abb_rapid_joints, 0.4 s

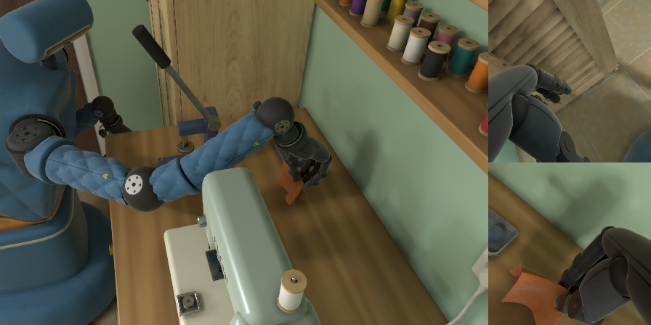R joints 123 48 -56 55 69 -89 0, 771 -473 856, -5 0 -100, 100 3 -5, 1, tips 16 30 123, 23 47 124, 6 47 125, -13 47 121. L joints 10 3 -40 144 -21 -115 27, 358 92 496, -34 0 -94, -94 0 34, 96, tips 17 13 122, 29 -106 123, 6 -107 125, -18 -107 121. Torso joints 27. Camera 424 -1078 1524, 23 69 -68, 96 -28 4
T_ROB_R: MoveAbsJ [122.5,48.0,-56.5,55.1,69.3,-88.8,0.2], vmax, fine, tool0;
T_ROB_R: g_MoveTo 0.6;
T_ROB_R: Set_thumb [16.2,30.1,123.2];
T_ROB_R: Set_index [23.5,47.3,123.6];
T_ROB_R: Set_middle [5.6,47.0,124.8];
T_ROB_R: Set_ring [-12.6,47.3,120.7];
T_ROB_L: MoveAbsJ [10.3,2.9,-40.4,144.4,-21.0,-114.7,27.3], vmax, fine, tool0;
T_ROB_L: g_MoveTo 96.0;
T_ROB_L: Set_thumb [16.9,12.6,122.0];
T_ROB_L: Set_index [29.1,-106.0,123.5];
T_ROB_L: Set_middle [5.6,-106.9,124.6];
T_ROB_L: Set_ring [-18.0,-107.0,121.0];
Set_torso [27.3];

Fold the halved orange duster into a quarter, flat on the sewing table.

T_ROB_R: MoveAbsJ [124.1,47.3,-57.7,55.6,68.6,-95.7,3.7], vmax, fine, tool0;
T_ROB_R: g_MoveTo 0.0;
T_ROB_R: Set_thumb [17.9,40.4,120.5];
T_ROB_R: Set_index [23.4,42.6,121.6];
T_ROB_R: Set_middle [5.6,43.9,123.2];
T_ROB_R: Set_ring [-13.1,47.7,120.4];
